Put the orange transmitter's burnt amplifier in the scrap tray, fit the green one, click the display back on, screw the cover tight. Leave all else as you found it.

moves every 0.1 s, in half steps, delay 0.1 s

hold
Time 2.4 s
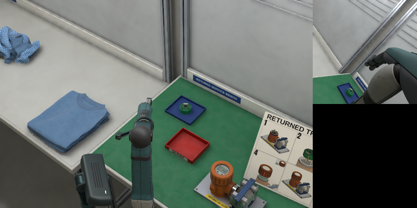C545 R467816546502588548513452587096t515488623i521606624m504606625e463871473

E500504
E501513
E502518
E502516
hold
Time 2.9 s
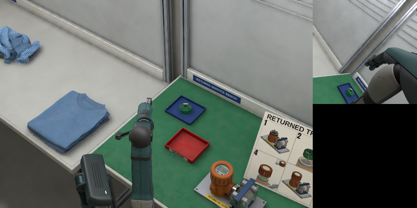C545 R466816546502588548513452587096t515488623i521606624m504606625e463871473

hold
hold
hold
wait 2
B499500500
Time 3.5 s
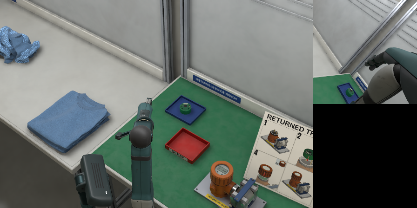C545 R466816546502588548513452587096t515488623i521606624m504606625e463871473

B490500500
B476500500
B460500501
B449500501
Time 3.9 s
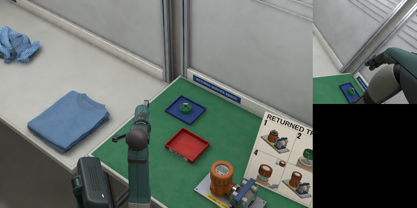C545 R462816542502588548513452587096t515488623i521606624m504606625e460871470

B442500501
B442500500
B446500500
B456500500
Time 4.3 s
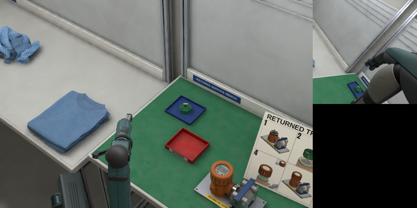C545 R447816524502588548513452587096t515488623i521606624m504606625e445871454

B470500501
B487500501
hold
hold
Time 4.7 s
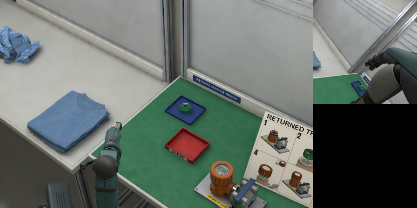C545 R440816516502588548512452587096t515488623i521606624m504606625e436871444

hold
hold
hold
R500498500
R500494500e500494500
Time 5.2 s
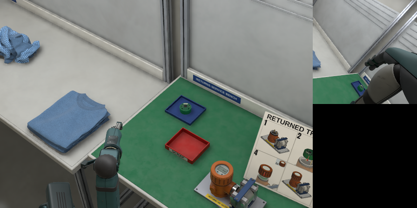C545 R440816517502588548512452587096t515488623i521606624m504606625e437871444

R500488500e499486498
R501478498e499478496
R500472500e501472498
R500466500e501466498
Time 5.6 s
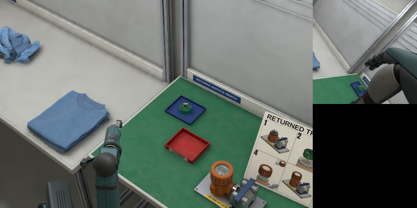C545 R440813517502588548512452587096t515488623i521606624m504606625e437868444

R500460500e501460498
R500454500e501456504
R500448500e502454521
R500444500e504456553
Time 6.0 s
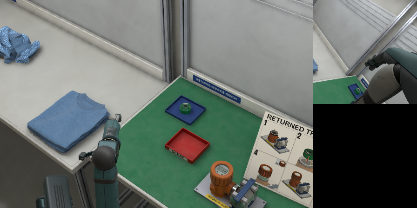C545 R440805517502588548512452587096t515488623i521606624m504606625e437860445

R501448502e504458547
R501454502e501456513
R501454498e500454500
R501454498e499454496
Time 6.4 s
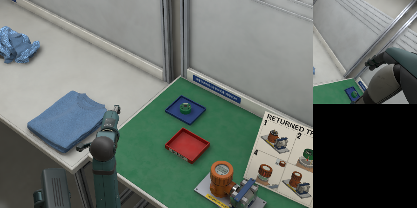C545 R440794517502588548513452587096t515488623i521606624m504606625e437851452

R499456502e499454496
R501454498e500456500
R500452500e500456506
R499452502e500454508
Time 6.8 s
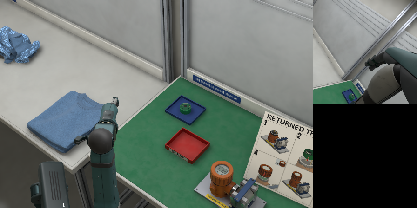C545 R440785517502588548513452587096t515488623i521606624m504606625e437842451

R500452500e500454506
R500454500e499454489
R500454500e500454494
R501456498e499454489
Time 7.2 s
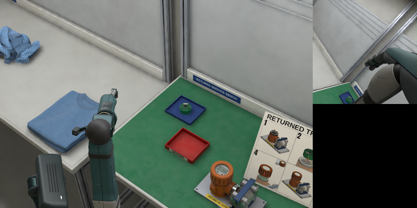C545 R440775517502588548512452587096t515488623i521606624m504606625e437832452

R500454500e502456509
R500454500e499456502
R499452502e501456511
R500454500e500454494
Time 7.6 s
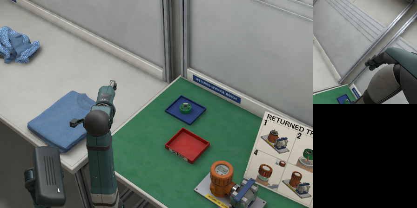C545 R440766517502588548512452587096t515488623i521606624m504606625e437823452

R500454500e499454502
R501454498e498454491
R500454500e501454498
R501452498e501456504
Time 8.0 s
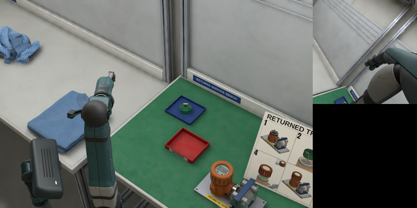C545 R440756517502588548512452587096t515488623i521606624m504606625e437813452

R500452500e501456511
R501456502e499454489
R500456500e498454485
R501454496e499454489
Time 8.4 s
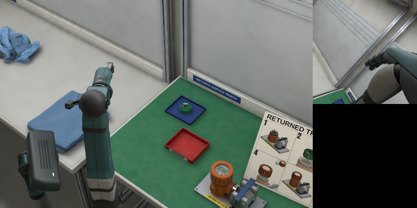C545 R440747517502588548513452587096t515488623i521606624m504606625e437804452

R500452500e500456508
R499454502e501454498
R500454500e499454496
R501452498e500456506
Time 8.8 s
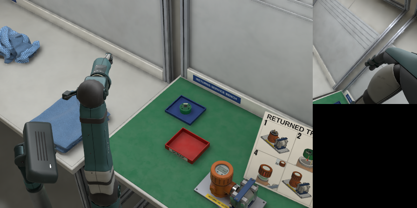C545 R440737517502588548512452587096t515488623i521606624m504606625e437794451

R500454500e501454498
R501456502e500456494
R501456498e501456498
R500454500e500456508
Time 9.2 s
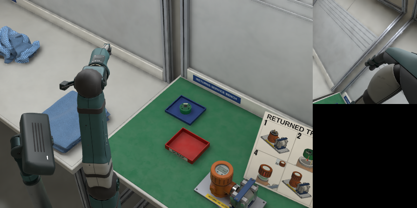C545 R440728517502588548513452587096t515488623i521606624m504606625e437785451

R499456502e498456491
R500462500e496454462
R501468496e495456445
R501476498e498468464
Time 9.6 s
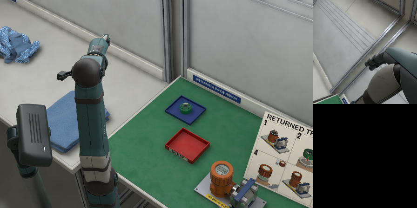C545 R440719517502588548512452587096t515488623i521606624m504606625e437776448

R499482502e499482489
Re499492502
R500496500
hold
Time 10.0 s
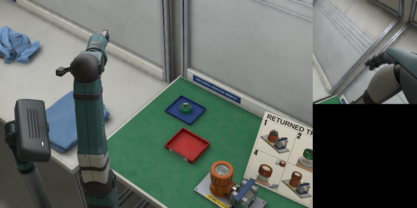C545 R440717517502588548512452587096t515488623i521606624m504606625e437771444

hold
hold
E507506
E528526
E557552
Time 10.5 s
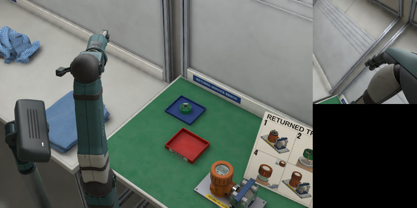C545 R440716517502588548512452587096t515488623i521606624m504606625e437771444

E578572
E579573
E557553
hold
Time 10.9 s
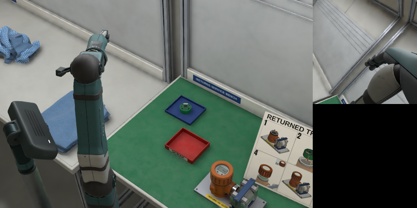C545 R440716517502588548512452587096t515488623i521606624m504606625e437771444

hold
hold
hold
hold
